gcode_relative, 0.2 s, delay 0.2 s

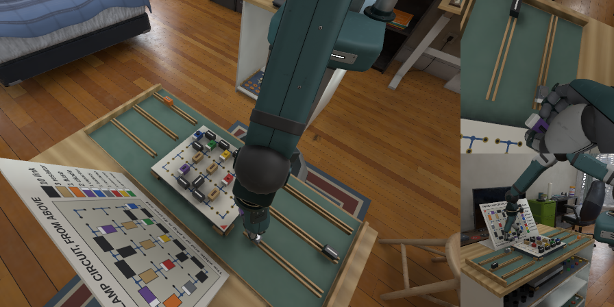R 585 38 107, -41 -44 -80, 55 58 -60, 11, tips 17 47 120, 22 72 99, 5 75 105. Base. Camera 785 68 599, -53 -20 -83, -43 90 5

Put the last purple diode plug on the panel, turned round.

G91 G1 X0.9 Y-8.5 Z-0.6 A0.0 B0.1 C-8.1 S0.0
